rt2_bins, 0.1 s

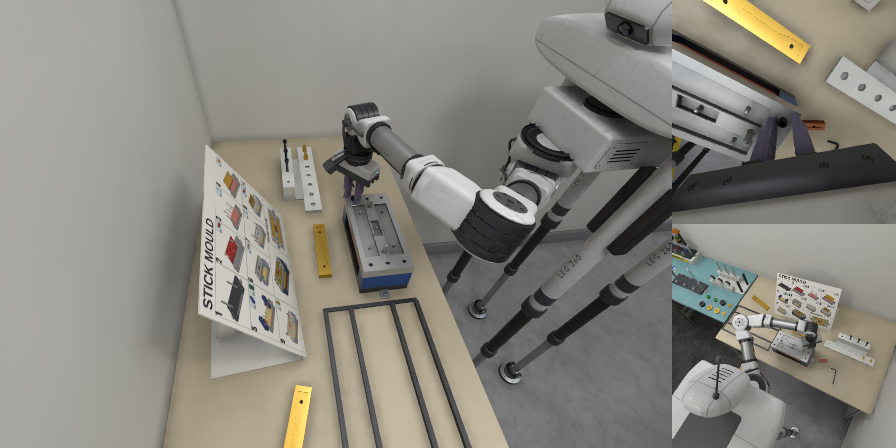R 626 -123 971, 0 0 -100, 66 -76 0, 21. Base. Camera 813 497 1564, -16 -65 -74, -98 18 5

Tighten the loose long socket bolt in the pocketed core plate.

0 128 128 127 129 128 140 255 128 128 128
